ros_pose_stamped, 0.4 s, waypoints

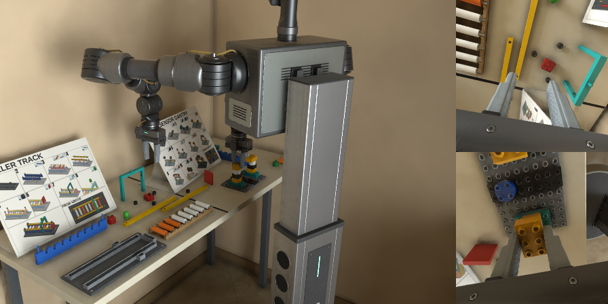R 417 -90 104, 1 0 -100, -92 -38 0, 30. L 440 300 209, 0 0 -100, 92 39 0, 41. Base. Camera -1046 968 855, 77 -53 -36, -56 -83 2
right_pose: {position: {x: 0.4168, y: -0.0905, z: 0.1036}, orientation: {x: -0.831, y: 0.556, z: -0.003, w: 0.001}}
right_gripper: {position: 0.0304}
left_pose: {position: {x: 0.4399, y: 0.3004, z: 0.2090}, orientation: {x: 0.553, y: 0.833, z: 0.002, w: 0.001}}
left_gripper: {position: 0.0410}
base: {forward: 0.0000, left: 0.0000, turn_left: 0.000}

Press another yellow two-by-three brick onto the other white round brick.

right_pose: {position: {x: 0.4168, y: -0.0907, z: 0.0945}, orientation: {x: -0.831, y: 0.556, z: -0.003, w: 0.001}}
right_gripper: {position: 0.0004}
left_pose: {position: {x: 0.4404, y: 0.3002, z: 0.2086}, orientation: {x: 0.553, y: 0.833, z: 0.002, w: 0.000}}
